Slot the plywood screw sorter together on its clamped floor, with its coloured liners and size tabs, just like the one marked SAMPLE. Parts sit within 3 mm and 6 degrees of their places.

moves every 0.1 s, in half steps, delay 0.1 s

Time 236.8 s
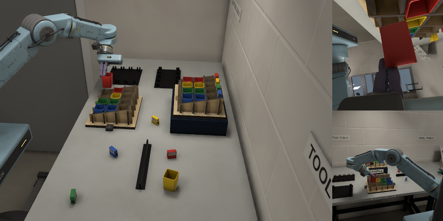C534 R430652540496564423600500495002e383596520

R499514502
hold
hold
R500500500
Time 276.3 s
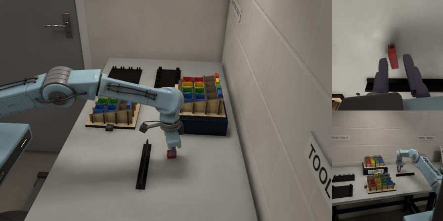C534 R504678453508600501516500401024e420614448

hold
hold
hold
R500500500500500500476
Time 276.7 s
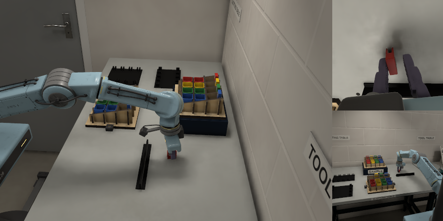C534 R504679452508600501516500401024e420614448

hold
hold
hold
hold
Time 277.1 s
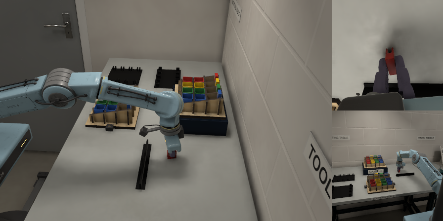C534 R504679452508600501516500401012e420614448

hold
R499490502
R498472506500498500500
R491458520500490500500e491472501
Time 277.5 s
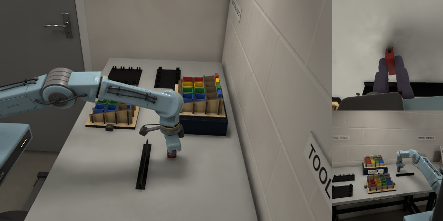C534 R504677453508600501516500401011e419612448

R482458542500482500500
R469460567500470500500
R458468593500460500500
R451470609500452500500
